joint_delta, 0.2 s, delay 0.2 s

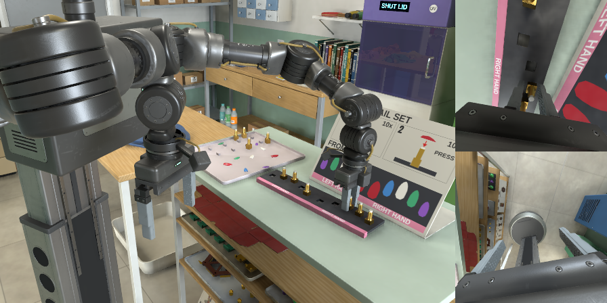R joints 104 20 -90 138 -84 12 -152, 362 -135 1097, 0 0 -100, 0 -100 0, 110. L joints 82 43 -108 70 -65 2 97, 568 426 880, 0 0 -100, 37 93 0, 28. Torso joints 829. Base. Camera 754 -617 1489, -45 80 -40, 87 49 -1

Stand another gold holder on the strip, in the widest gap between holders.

R500499500501500499502500 L529522484543494504519499 T501 B500500500
